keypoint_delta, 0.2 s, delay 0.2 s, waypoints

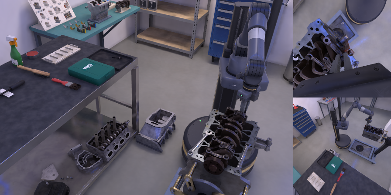R 474 849 1063, -1 100 0, 78 0 62, 13. Base. Camera 1864, 1 60 80, 100 -2 0

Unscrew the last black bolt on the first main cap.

R500500500491500491511500510 B500500500
